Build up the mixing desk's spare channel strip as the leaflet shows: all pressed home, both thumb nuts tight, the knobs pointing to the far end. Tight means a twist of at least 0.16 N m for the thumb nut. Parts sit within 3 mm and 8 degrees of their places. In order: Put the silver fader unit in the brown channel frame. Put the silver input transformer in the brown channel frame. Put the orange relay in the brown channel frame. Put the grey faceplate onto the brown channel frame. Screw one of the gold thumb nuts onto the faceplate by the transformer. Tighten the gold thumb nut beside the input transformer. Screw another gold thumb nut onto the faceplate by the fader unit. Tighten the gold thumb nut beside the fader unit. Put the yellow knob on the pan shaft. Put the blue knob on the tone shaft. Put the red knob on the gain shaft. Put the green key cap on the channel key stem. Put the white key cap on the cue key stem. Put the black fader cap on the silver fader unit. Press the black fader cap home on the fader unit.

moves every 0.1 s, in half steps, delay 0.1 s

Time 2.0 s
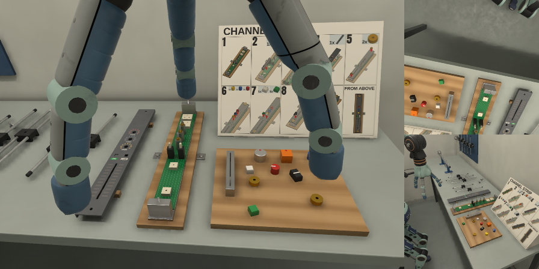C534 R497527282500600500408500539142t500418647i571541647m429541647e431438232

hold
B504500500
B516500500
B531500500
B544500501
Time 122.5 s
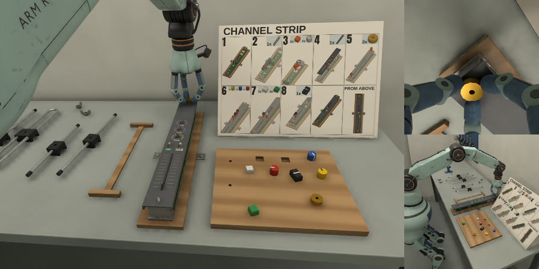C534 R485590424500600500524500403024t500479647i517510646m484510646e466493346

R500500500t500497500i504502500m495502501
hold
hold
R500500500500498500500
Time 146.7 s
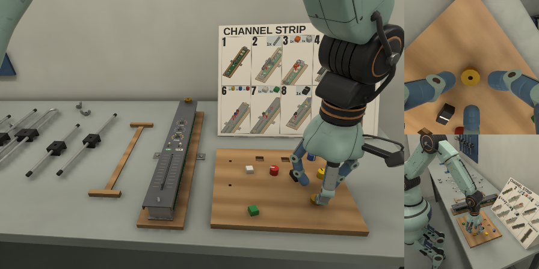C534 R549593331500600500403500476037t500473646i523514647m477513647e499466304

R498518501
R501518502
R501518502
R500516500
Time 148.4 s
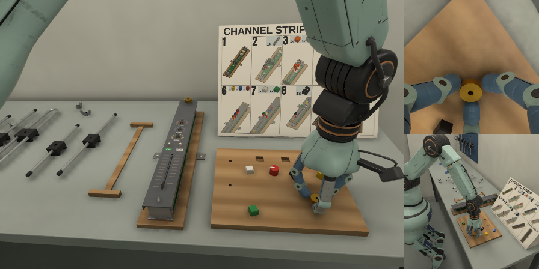C534 R550600331500600500403500476021t500481647i516509647m484509647e502470306

Rt500506500i495497500m505497500
Rt500503498i496498498m504498498
Rt500506496i492495495m508495495
Rt500508495i489493493m511493493
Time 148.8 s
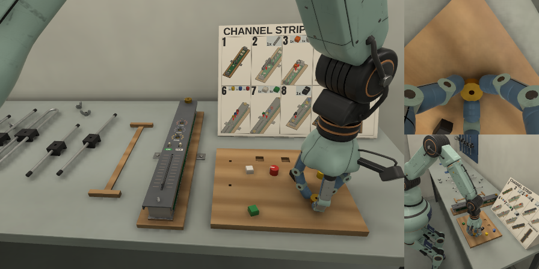C534 R550600331500600500403500476018t500483647i514509647m486508647e502470306

Ri490494494
Rm510495495
hold
hold
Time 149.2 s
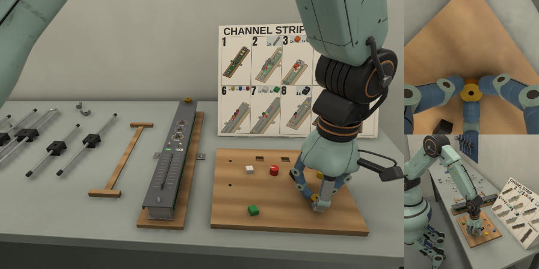C534 R550600331500600500403500476017t500483646i514508646m486508647e502470306

hold
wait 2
R500492500
R500484500
R500480500
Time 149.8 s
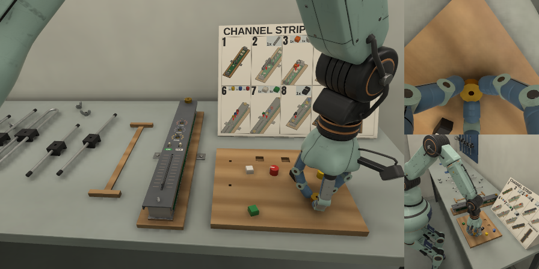C534 R550598331500600500403500476017t500483646i514508646m486508647e501469305

R500482500
R500490500
hold
hold
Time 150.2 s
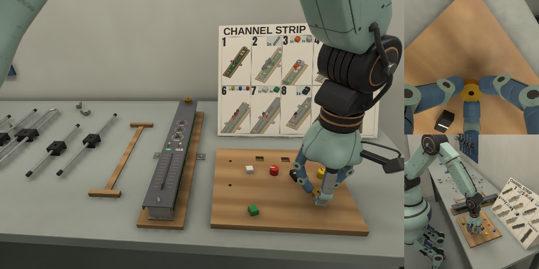C534 R550596331500600500403500476017t500483646i514508646m486508647e500467304

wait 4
R488490500
R475480496
R456472495i491494495m509494495
R441470494
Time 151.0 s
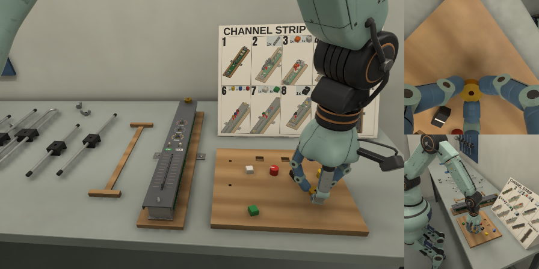C534 R546593331500600500403500476017t500483646i514508646m486508647e496463303

R431476495
R426486495
R426490495
R427490497
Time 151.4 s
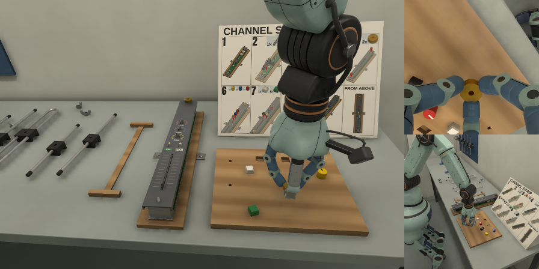C534 R531589329500600500403500476017t500483646i514508646m486508647e486456301

R425492496
R424492495
R424492495
R423494493
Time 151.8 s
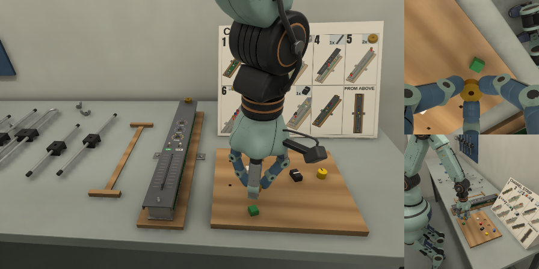C534 R515587328500600500403500476017t500483646i514508646m486508647e477450299

R426494495
R426492498
R424492499
R425492496
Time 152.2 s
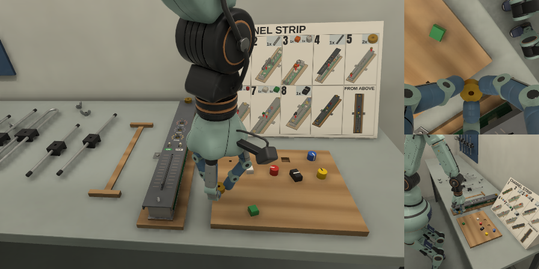C534 R498586328500600500403500476017t500483646i514508646m486508647e468446297

R427496497
R427502497
R436506500
R450506501
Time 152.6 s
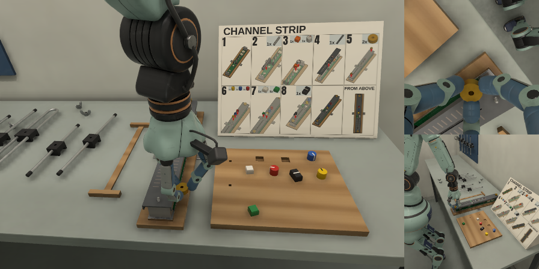C534 R482585327500600500403500476017t500483646i514508646m486508647e461444295

R464506502
R475504500
R487502501
hold
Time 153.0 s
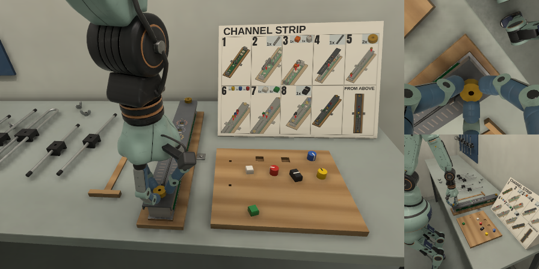C534 R476586327500600500403500476017t500483646i514508646m486508647e460444295

hold
hold
R499502498
R498504497
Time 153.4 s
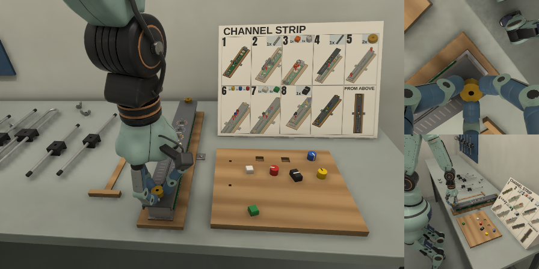C534 R475587327500600500403500476017t500483646i514508646m486508647e460444296

R498506497
R499506498
hold
hold
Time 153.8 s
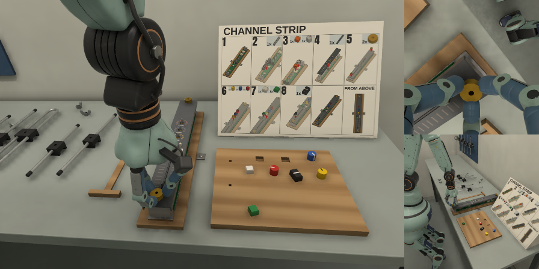C534 R475588326500600500403500476017t500483646i514508646m486508647e460445296

R500500500
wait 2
R501500502
hold
R501502502
R501504502
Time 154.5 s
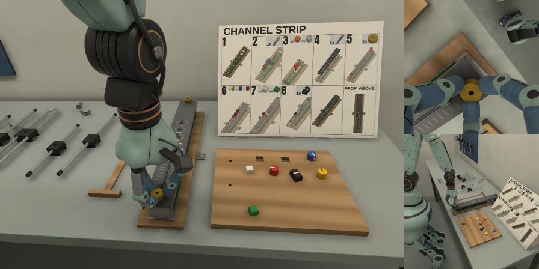C534 R475588327500600500403500476017t500483646i514508646m486508647e460445297

R500504500
R500502500
R500502500
R500504500
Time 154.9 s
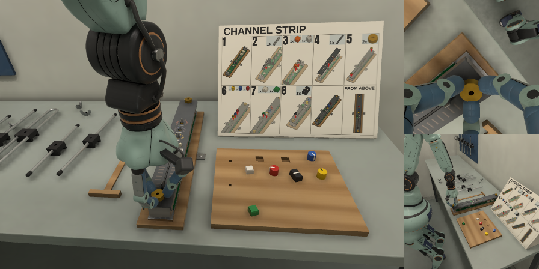C534 R475589327500600500403500476017t500483646i514508646m486508647e461445298

Ri492493496
hold
hold
R500500500
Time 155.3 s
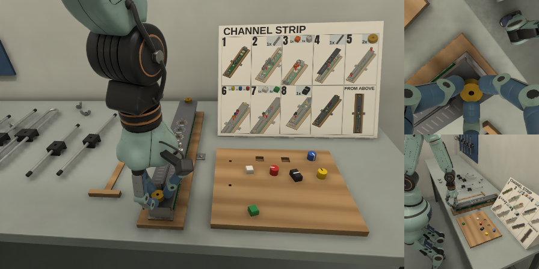C534 R475589327500600500403500476017t500483646i515508647m486508647e461445298

R498502501
hold
R500500500500504500500t500508497i490494495m509494495
R500498500500520500500
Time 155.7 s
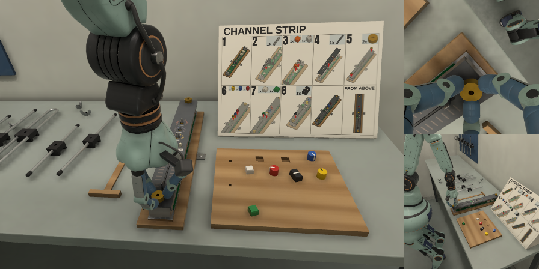C534 R475589327500600500403500477017t500483646i515508647m486508646e461446298

R500498500500540500500
R500498500500558500500
R500498500500572500500
R500498500500580500500
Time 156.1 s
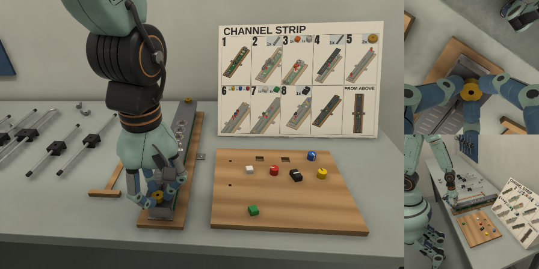C534 R475589327500600500401500517017t500483647i515507647m486508646e461445298

R500500500500580500500
R498498501500580500500
R498498501500580500500
R500498500500582500500
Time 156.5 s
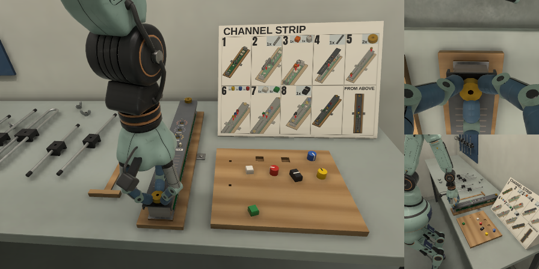C534 R475589327500600500423500564017t500482647i515507647m486508646e461445298

R500498500500580500500
R500498500500580500500
R500498500500580500500
R498498501500578500500
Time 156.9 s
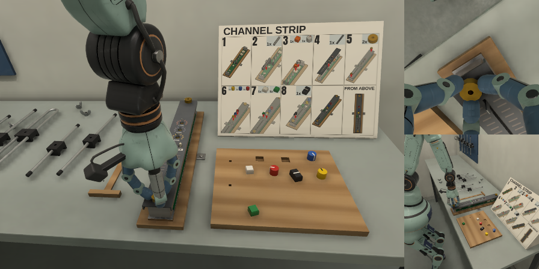C534 R475589327501600500480500598017t500482647i515507647m486508646e461446299

R497498499500580500500
R499498498501580502500
R497500499501580502500
R497500499500580500500
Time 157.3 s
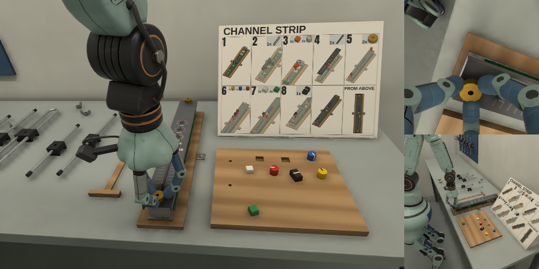C534 R475589327500600500532500595017t500482647i514508647m486508647e461446298

R497498499500580500500
R498498501500580500500
R498498501500578500500
R498498501500580500500
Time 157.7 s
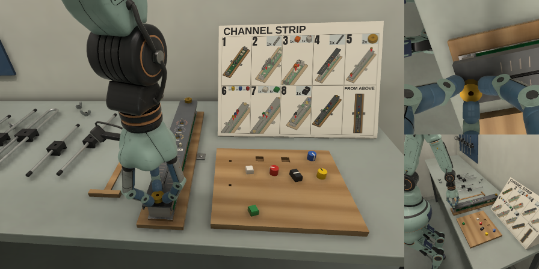C534 R475589327500600500584500554017t500483647i514508647m485508647e461446298

R498498501500580500500
R498498501500580500500
R498498501500580500500m509493495
R498498501500582500500
